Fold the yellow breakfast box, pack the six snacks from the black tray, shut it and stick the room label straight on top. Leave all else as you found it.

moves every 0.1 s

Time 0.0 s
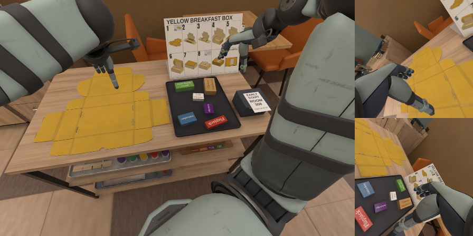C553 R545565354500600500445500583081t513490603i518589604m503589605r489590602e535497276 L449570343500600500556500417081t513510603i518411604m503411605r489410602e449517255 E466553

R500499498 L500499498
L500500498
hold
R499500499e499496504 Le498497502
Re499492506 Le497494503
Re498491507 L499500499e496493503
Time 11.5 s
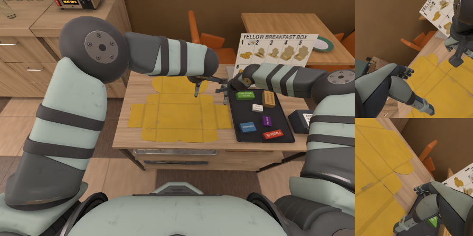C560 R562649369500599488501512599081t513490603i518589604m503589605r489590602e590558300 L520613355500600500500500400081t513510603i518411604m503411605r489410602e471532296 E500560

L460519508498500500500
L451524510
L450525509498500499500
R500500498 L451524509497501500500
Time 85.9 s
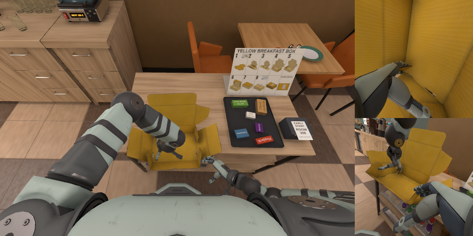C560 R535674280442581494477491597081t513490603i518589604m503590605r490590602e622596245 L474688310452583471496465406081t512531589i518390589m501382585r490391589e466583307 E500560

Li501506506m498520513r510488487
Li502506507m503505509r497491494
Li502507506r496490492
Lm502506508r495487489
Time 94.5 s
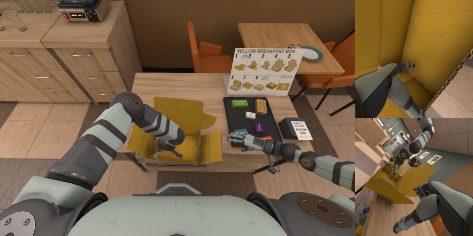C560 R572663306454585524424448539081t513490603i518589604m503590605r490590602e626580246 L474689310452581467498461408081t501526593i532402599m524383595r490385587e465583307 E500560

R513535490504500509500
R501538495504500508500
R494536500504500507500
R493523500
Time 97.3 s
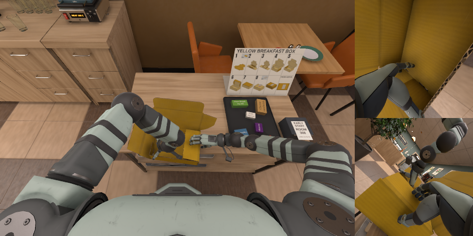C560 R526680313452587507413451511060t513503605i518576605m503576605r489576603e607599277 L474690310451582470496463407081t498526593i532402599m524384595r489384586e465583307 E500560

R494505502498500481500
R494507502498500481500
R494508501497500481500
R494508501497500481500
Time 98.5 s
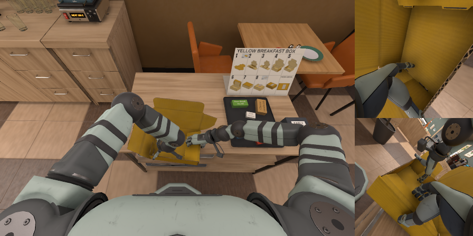C560 R525684314495600501401495513060t513504605i518576605m504576605r490575603e601594288 L474689310451582470496463407081t498526593i532402599m524384595r489384585e465583307 E500560

R502504500499500498500
R503505500t500504500i500501500r500496500
R504505501500500498500t500504500i500501500r500495500
R504505501t500504500r500500499
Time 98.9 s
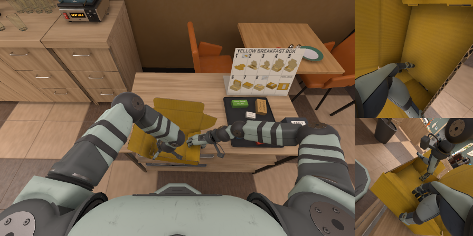C560 R527686314497600501401497513055t513509605i518576605m503577605r490572603e600594288 L474689310451582470496463407081t498526593i532402599m524384595r489384585e466583307 E500560

R504504501500500498500t500504500
R503504501499501498500t500504500
R503504501499501498500
R502505501t500503500m500499500
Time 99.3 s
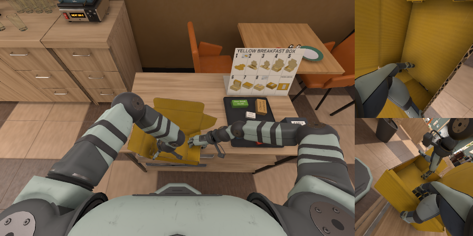C560 R529688314499600500401500513052t513513605i518577605m503577605r490574602e600594289 L474689310451582470496463407081t498526593i532402599m524384595r489384585e466583307 E500560

R502505501t499503500r500499501
R501505501t499503500
R501505501t500503500
R500505500t500503500r500499500e500505497
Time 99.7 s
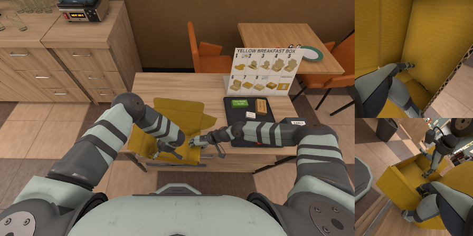C560 R529689314499600500401499513048t513516605i518576605m503577605r490574602e600595288 L474689310451582469496463407081t498526593i532402599m524384595r489384585e466583307 E500560

R500505499t500503500r499500500
R500505499t500503500r500500499
R500506499t500503500r501500500
R500506499t500503500r500499500
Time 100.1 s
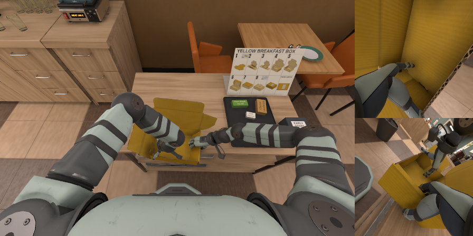C560 R530692314499600500401499514044t513519605i518576605m503577605r490575602e600597288 L474690310451582470496463407081t498526593i532402599m524384595r489384585e465583307 E500560

R500505500t500503500
R500505500t500503500r500499500
R501505501500500500500t500504500
R503501501501500504500
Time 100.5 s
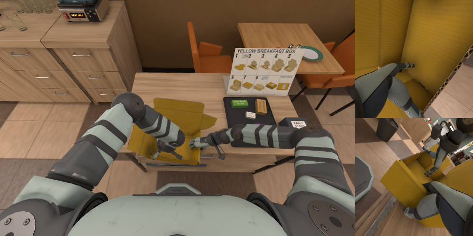C560 R531693313498600500401498513041t513523605i518576605m503577605r490575602e599598287 L474689310451582470496463407081t498526593i532402599m524384595r489384585e466583307 E500560

R504498500502500509500t500503500
R505496500502500511500t500503500
R504496500501500510500r500499500
R502497501501500507500t500503500
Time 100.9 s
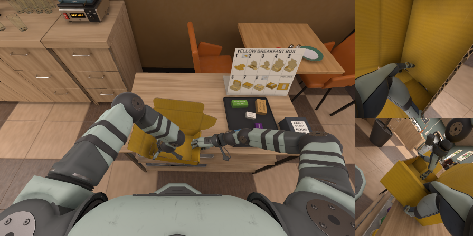C560 R532692313485599502402485513038t513526605i518577605m503577605r490575602e603598283 L474689310451582470496463407081t498526593i532402599m524384595r489384585e465583307 E500560

Rt500503500
Rt500504500r500499500
R500500501
Rt499504500
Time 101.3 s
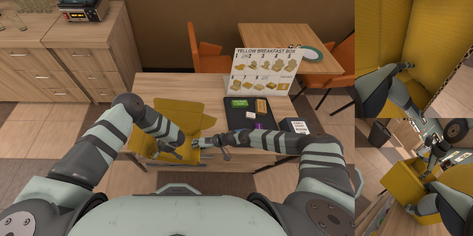C560 R532692313482598503402482513034t513530605i518577605m503577605r490576602e603599283 L474689310451582470496463407081t498526593i532402599m524384595r489384585e466583307 E500560

Rt499504500
Rt500504500
R499501500499500497500t500505500
R499502501499500492500t501511496i500492501m500496500r500498500
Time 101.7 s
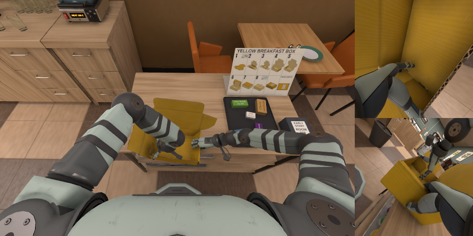C560 R532692313486599502402485513028t513536605i518577605m503577605r490576602e603598283 L474690310451582470496463407081t498526593i532402599m524384595r489384585e465583307 E500560

R499503501498500489500t503524486i500483499m500491499r500495500
R499505500498500488500t506533474i499474497m500486498r500493500
R497503500499500491500t506531475i499476496m500488498r500492500
Rt505529478i499476494m500489498r500493500
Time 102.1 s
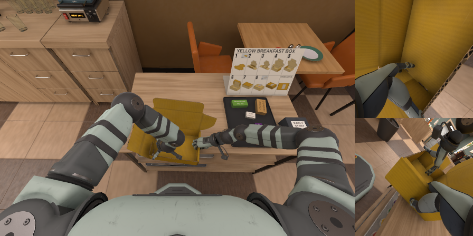C560 R533694313500600500401500513004t514548599i517564605m503565604r490568602e600596287 L474690310451582470496463407081t497526593i532402599m524384595r489384585e465583307 E500560

R494499500500500503500t505526482r500493500
R496497500501500508500t505528481i500480495m501493499r500493499
R497496500502500511500t505529480e508506488
R497495500502500512500t506530478r500499500e509506487
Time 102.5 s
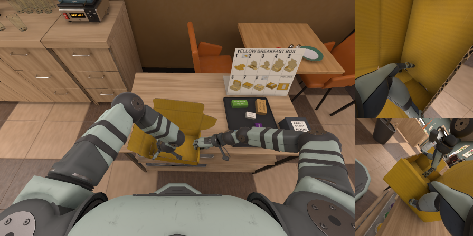C560 R533693313490599502401490514004t513545602i517561605m504562604r490562601e602598284 L474690310451582470496463407081t497526593i532402599m524384595r489384585e465583307 E500560

R498495500501499510500t506532475i500483495m500496499r500503501e506504491
R499496501501499507500t507534473r500504501
R499496501i500485496r500501500
Ri500486496m500498499r500495499
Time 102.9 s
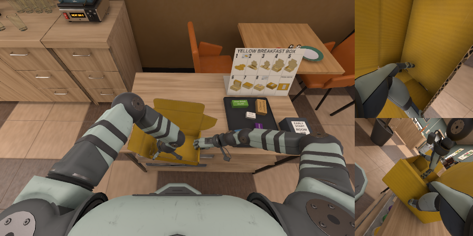C560 R533693313487599502402487513004t513544603i518560604m504561604r490565602e604599282 L474690310451582470495464407081t497526593i532402599m524384595r489384585e466583307 E500560

Rr500493499
Rr500498500
Ri499485496m500497499r500505501
R499497501500500501500
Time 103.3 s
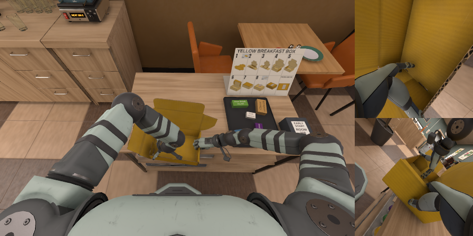C560 R533693313488599502402488513004t513545602i518560604m504561604r490565602e604598283 L474690310451582470495464407081t497526593i532402599m524384595r489384585e466583307 E500560

R500499502499500494500 L497508498
R500500505503500492500t506533474r500494498 L497508500500500500500
R500500509509499494500t505531476i500482495m500495498r500492498 L499507502500498500500
R501501511513498497500t505532477i499478494m500491498 L500507504500498501500
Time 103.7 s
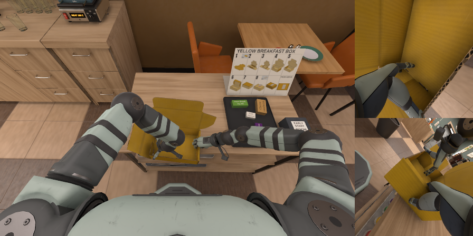C560 R534693315499600510401498512003t514547601i518563605m504564604r489564602e602597285 L474689310452582468498463407081t498526593i532402599m524384595r489384586e465583307 E500560

R502501513516498499500 L501507504500498501500
R503500513517498500500 L502507505500498500500
R503501514517498500500 L502507505500497500500
R503501514518498500500t505533475m500490496 L502507505501497500500
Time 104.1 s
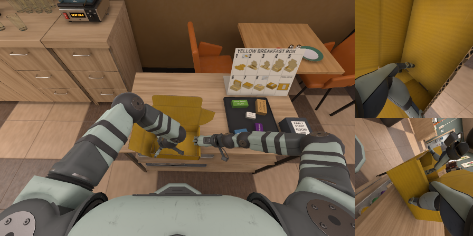C560 R535692321498594533400496507003t514547602i518562605m504564605r489564602e604598283 L476689313454582466503463407081t498526593i532402599m524384595r489385586e466583307 E500560

R504501514518497500500 L502507504501498501500
R504502513518497500500e502511490 L502508504500498501500
R503503515519498500500e500512492 L502508504500497500500
R503504513516498500500e498509496 L502507503
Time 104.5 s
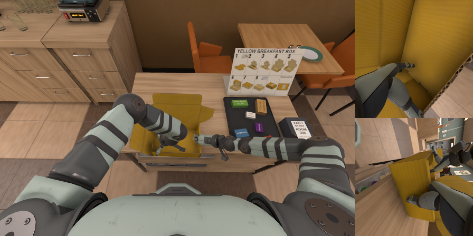C560 R535691327497586552400495502003t521546603i518561605m504562603r490563602e605600281 L477689316456582464507463407081t497526592i532402599m524384596r490384586e467584308 E500560

R503505509510499500500t497535474i499480494m499492498
Rt500537470i499479493r500494499
hold
L500507501500500501500
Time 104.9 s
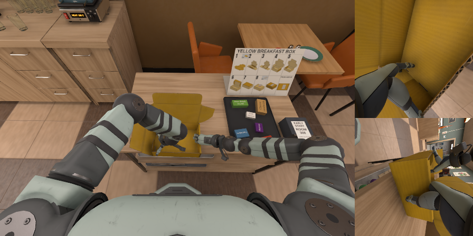C560 R535691327497585553400495502003t522546603i519561605m504562604r490562602e605600281 L477689316456582464507463407081t496526592i532402599m524385596r490384586e467584307 E500560

L500508500
L500508499
L500509498
L501510497
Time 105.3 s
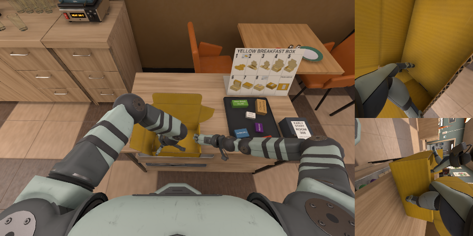C560 R535691327497585553400495501003t523546603i519561605m504562604r490562602e605600281 L477689315456582464507463407081t496526592i532402599m524385596r490384586e467584307 E500560

R503508506 L501510496
R503512506
R504515506506500500500e493509501
R504517505e491509503
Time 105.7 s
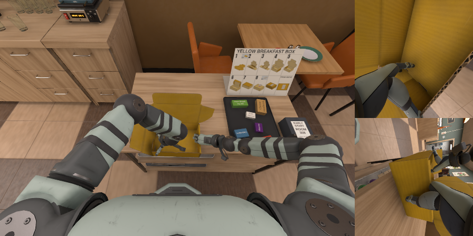C560 R535691328496585553400494501003t523545603i519561605m504562604r490562602e604600282 L477690316456582463508463407081t495525592i532402599m524384595r491384585e467585308 E500560

R504518505
R504518505
L501509497
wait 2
R505518505t499528482i499486496m500494499r500496499
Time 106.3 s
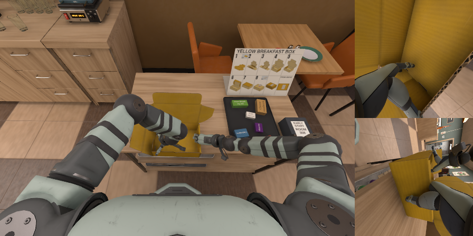C560 R535692328495585552400493502003t523545603i519561605m504562604r490562602e604599283 L477690316456582463508462408081t495525592i532402599m524384595r491384585e467585307 E500560

R506518505t499509496i500496499m500498500r500499500e493512499
Rt499500500i500501500m500501500r500501500e492510501
R507518504t499500500
R509518503t498500500i499501500m500501500r500501500
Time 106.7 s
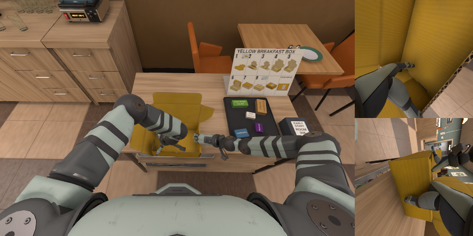C560 R535691328494584554400492501008t524542604i519562605m504563604r490563602e603599284 L477690316456582463508462408081t495525592i532402599m524384595r491384585e467585307 E500560

R510519502i500501500m500501500r500501500
Rt498499498i500503500m500503500r500504500
R510518502t495491498i500508500m500508500r500507500
R510515501t491481498i499511500m500510501r500509500
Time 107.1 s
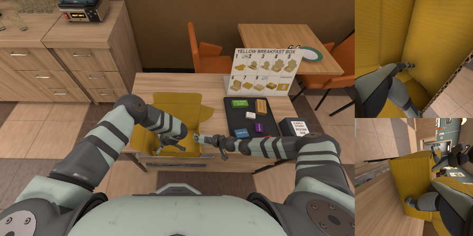C560 R535691328493583555400491501014t522540603i519567605m504566604r490567602e604599284 L477690316456582463508462408081t495525592i532402599m524384595r491384585e468585307 E500560

R509511501t491479500i499510500m500507501r500505500
R509507501t494483502i498507500m500502501
R509504501r500499500
R508504501t499496501m500498500r500498500
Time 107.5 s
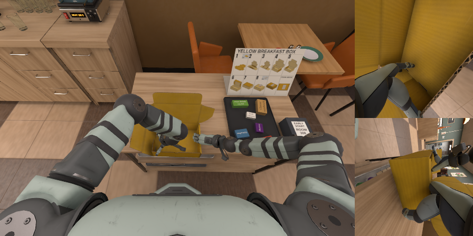C560 R536691328496583556400494501045t513518604i517578605m504573605r490572602e604598283 L477690315456582463508462408081t495525592i532402599m524384595r491384585e468584306 E500560

Ri500499501m500498500r500497500
Ri500497501m500497500r500497500
Ri500496501m500497500r500497500
Ri501495500m500497500r500497500
R507505500i501495500m500497500r500497500
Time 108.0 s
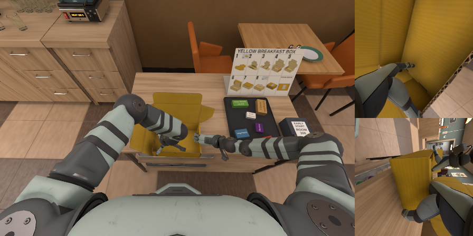C560 R536690328497582557400495502043t513517604i517576605m504569605r490568602e604598282 L477690315456582463508462408081t495525592i532402599m524384595r491384585e468584306 E500560

Ri501495500m500497500r500497500
Rm500497500r500497500
Rm500497500
Rt500492500i500506501m500506500r500506500
Rt500489500i500510501m499511500r500512500
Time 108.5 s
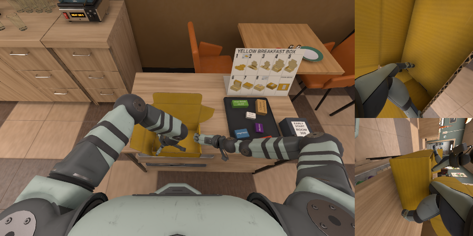C560 R536690327497582557400495502043t513516604i518575606m504567605r490566602e604598282 L477690315456582463508462408081t495525592i532402599m524384595r491384585e468584306 E500560

Rt500487500i500515498m499514499r500515500
Rt500491500i500511497m500507500r500507500
Ri500507497m500501500r500501500
Rr500498500
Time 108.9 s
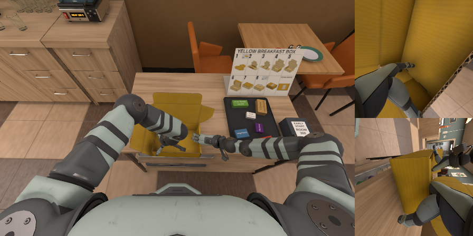C560 R536690328497582557400495502068t513504604i518591603m503578605r490579602e604598282 L477690315456582463508462408081t495525592i532402599m524384595r491384585e468584306 E500560

R507502498i500498500
R507491490i499495502
R505480484499499500500i499493503
R500474485494499500500i500492503
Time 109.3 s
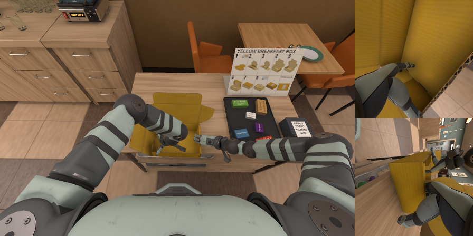C560 R537686324497582557400495502068t513502604i517588604m503577605r490577602e608595280 L477690314456582463508462408081t494525592i532402599m524384595r491384586e467584306 E500560

R493474493489499499500i500496502
R489479501485500499500i501500500
R487484507482501499500
R486487509481501498500i500499500
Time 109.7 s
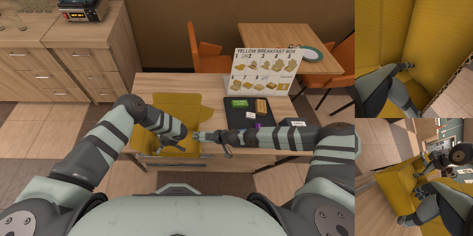C560 R534678322498591542400496503066t513502604i518585606m503577605r490577602e607585285 L477690314456582463508462408081t494525592i532402599m524384595r491384585e467584306 E500560

R483488511482502498500
R477492512482504499500i500501499
R469498513483507500500i500502499e470504523
R463505514485508501500i500501499
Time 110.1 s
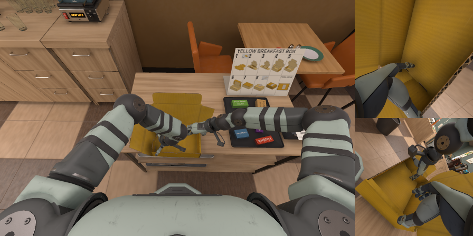C560 R524674327501599513400500509064t513502604i517580607m503577605r490577602e597582295 L477690314456582463508462408081t494525592i532402599m524384595r491384585e467584306 E500560

R462515512487508502500i500501498
R468530509493505501500i500503498
R476541505497502500500i500499498
R483541502i500498499
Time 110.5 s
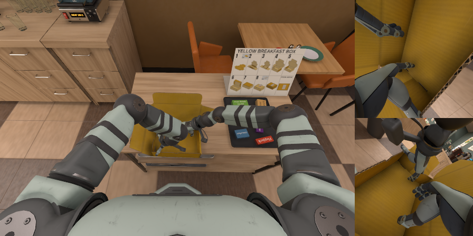C560 R512683330500600500401500517064t513502604i517581606m503577605r490577602e581592301 L477690314456582463508462408081t494525592i532402599m524384595r491384585e467584306 E500560

R488536501i500497500
R493528501i500497500
R496520500
R498510500
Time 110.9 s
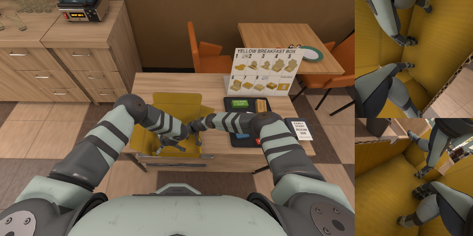C560 R506697332499600500401499517062t513500604i517576605m504574604r490577602e572600301 L477690314456582463508462408081t494525592i532402599m524384595r491384585e467584306 E500560

R502510499
Ri500501500m500504501
Rt499504501
Rm499505502 L500508497501501499500
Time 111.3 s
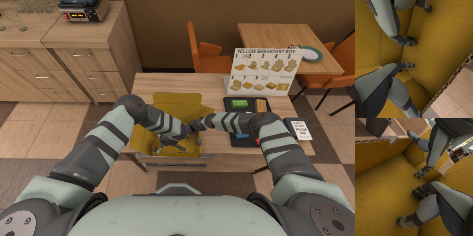C560 R506697332499600500401499517062t513500604i518576605m504573604r490577602e572600302 L477690315456582463508462408081t494525592i532402599m524384595r491384585e467585307 E500560

Rt499505501m499506502 L499506497501501494500
Ri500502501m499507502 L499504498500501489500
Rt499506501 L499501499500501487500
Rm499508501 L499500500501501487500
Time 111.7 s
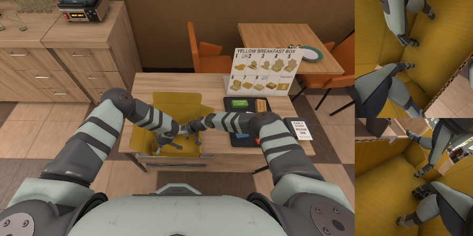C560 R506697332499600500401499517062t513500605i518576606m504574605r490577602e572600301 L477689315469587461502460408081t501526593i532402599m523389599r493384585e459581309 E500560

Rt498506500m498509501 L500498502501501486500t503497503m499503503
Rm499504501 L500495502501500487500t496495503m499500501
Rt499513500i500496500m500498500 L500489502501500491500t491493502r507498497
Rt500523499i500490500m500495500 L499484502502501494500t488495499e482488501
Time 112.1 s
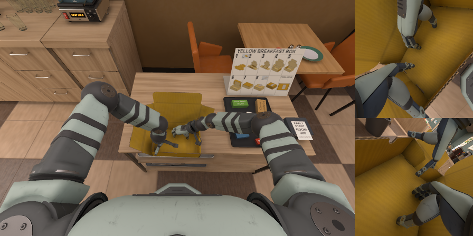C560 R506697332499600500402499517063t514500604i518576606m503575605r490577602e572600301 L477686314482590461496459409081t498519597i532402599m523391601r496384585e448576310 E500560

Rt500524499i500489500m500494500e499508496 L498481502502501495500
Rt500520500i500491500m500496500 L499479502501500496500m499500500r503498498
Rt499513500i500493500m500499500 L499477502m499502501r502499498
Rt499508500i500496500m500502500 L499475502m499503502r501499499
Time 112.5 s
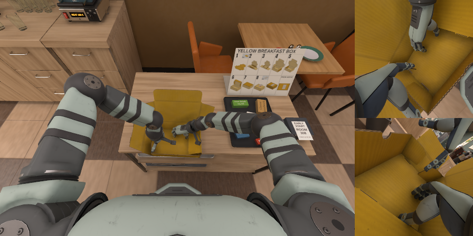C560 R506696332500600500402500517054t514506605i518574606m503571605r490577602e573600301 L477677315486591462494461408081t492518595i532402599m522393602r498383583e442569310 E500560

Rt499504500i500498500m500503500 L500474501m500502501r500501501
Rt499502500i500499500m500504500 L500476499m500504502r500501500
Rt499501500i499500500 L500486499
Rt499500500i500501500 Lr500500499
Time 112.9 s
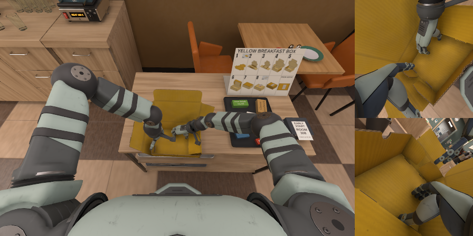C560 R506696332500600500402500517056t513505605i517574605m503574605r490577602e573600301 L477668315486591462494461408081t492518595i532402599m521397604r498384583e441561310 E500560

hold
Rt499499500
Ri500502500m500502501
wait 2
Rt499499500 L501501500
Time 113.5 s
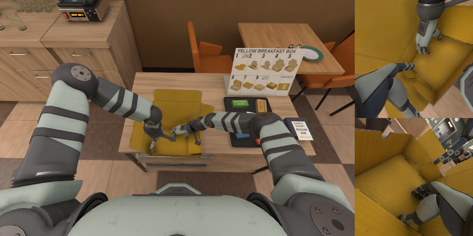C560 R506696332499600500402499517056t513505605i518573605m503574605r490577602e573600301 L477669315486591462494461408081t492518595i532402599m521397604r498384583e441561310 E500560

hold
hold
L497500503500499497500t505501501i496500500m498500501r497505505
L494500505500498495500t521504501i486497498m485501497r493512510
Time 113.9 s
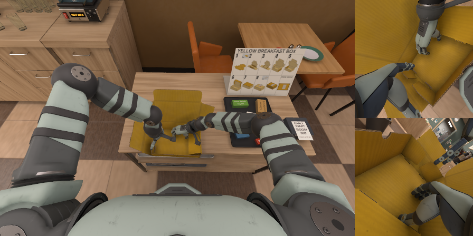C560 R506696332499600500402499517056t513505604i518573605m503574605r490577602e572600301 L476669315487591462494461408081t493518595i531402600m521397605r497385584e439561310 E500560

L493501506499497494500t518507499i488494495m485499493r493510508
L494502506499497494500t514509495i492491493m491495489r495502502
L494503506499497495500t505509493i497490492m494492490r498495496
L494503507499496495500m496493492r499495496
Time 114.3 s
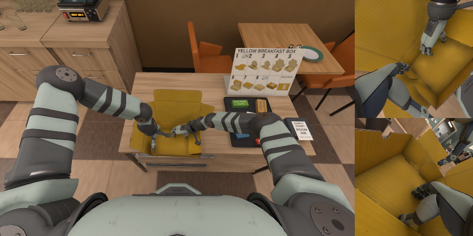C560 R506696332499600500402499517057t513505604i518573605m503574605r490577602e573600301 L474669318497592460495460408081t512528592i519393593m506394596r490392590e432562308 E500560

L494503506499497494500
L494503505499497495500
L496502504500498497500m500499499
hold
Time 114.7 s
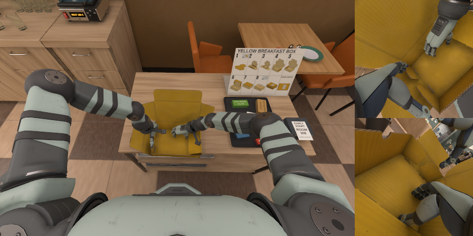C560 R506696332499600500402499517057t513505604i518573605m503574605r490577602e573600301 L472671320505591459496459409081t512531589i518390590m503390591r490389588e426563307 E500560

hold
hold
hold
L503504499499500500500
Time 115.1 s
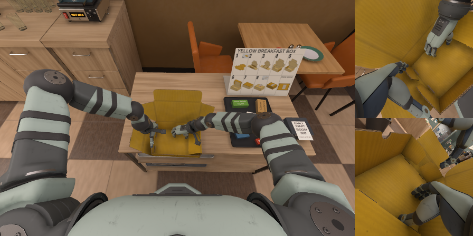C560 R506696332499600500402499517057t513505604i518573605m503574605r490577602e573600301 L472671320505591459496460409081t512531589i518390590m503390591r490389588e426563307 E500560

L504509499498500501500
L503514499
L501518498499500500500
L500523496
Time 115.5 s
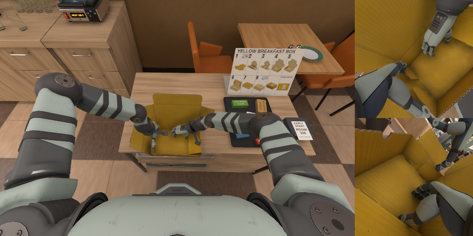C560 R506696333499600501402499518057t513505604i517574605m503575605r490577602e572600302 L474676320504592460497460408081t512531589i518390590m503390591r493394589e428567309 E500560

L499527498497501501500e506522501
L497525498495503506500r497495499e513517503
L496523497493505512500r494493500e525514505
R500503504499500500500 L500502505498499498500e494501499
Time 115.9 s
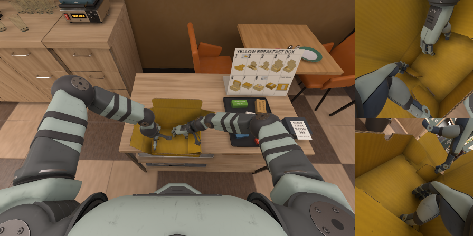C560 R506697334500600501402499518057t511506604i517575605m503576605r490577602e571601303 L474678322495594468496467406081t512531589i518390590m505390591r495396588e434570311 E500560

Lm496499500r492491501e482500496
Lr493492498
L498502499m499500501r494495498
Lr500500499
